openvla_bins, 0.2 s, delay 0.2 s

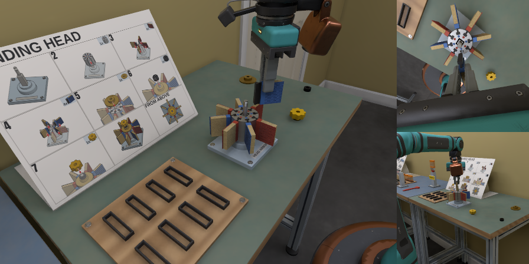R 139 -99 546, 4 81 59, -13 -58 81, 10. Camera 408, -4 -81 -59

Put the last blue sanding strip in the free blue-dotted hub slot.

128 128 128 128 128 128 0
